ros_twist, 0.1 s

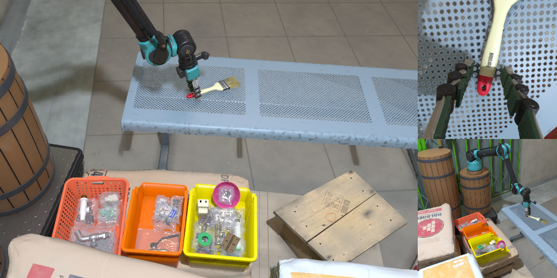R 575 -698 441, 12 -16 -98, -82 -58 -1, 43. Camera -574 -871 1552, 63 6 -77, 15 -99 5

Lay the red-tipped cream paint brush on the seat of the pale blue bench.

twist: {linear: {x: -0.013, y: 0.007, z: 0.075}, angular: {x: 0.00, y: 0.00, z: 0.00}}
gripper: {position: 0.055}
